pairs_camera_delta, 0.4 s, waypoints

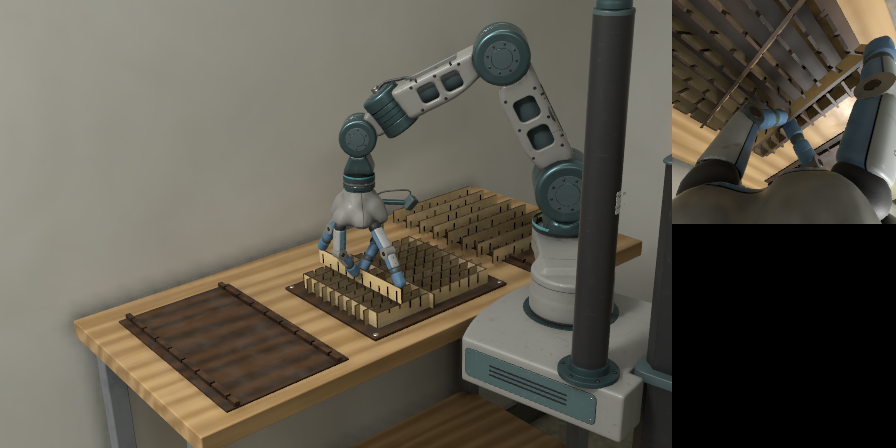R 45 83 1694, 1 94 35, -80 22 -56, 0, tips 0 -6 156, 117 0 143, 0 10 157, -117 0 144. Base. Camera 776, -4 -93 -37

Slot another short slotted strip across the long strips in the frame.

position x=+2 y=+5 z=+3 rotation rx=+0.0 ry=-0.7 rz=+0.5 thumb thumb_x=+0 thumb_y=+26 thumb_z=-20 index index_x=-6 index_y=+0 index_z=+5 middle middle_x=+0 middle_y=-40 middle_z=-36 ring ring_x=+6 ring_y=+0 ring_z=+4 | base forward=+0 left=+0 turn_left=+0.0
